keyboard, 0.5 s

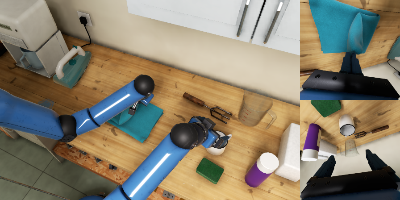R 176 761 410, 53 71 46, -66 0 75, 94. L -101 873 634, -18 91 38, -78 -37 50, 6. Camera 1001, -5 81 58, 100 6 0

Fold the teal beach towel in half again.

L> d33 f77 s21 k4 q2 j4
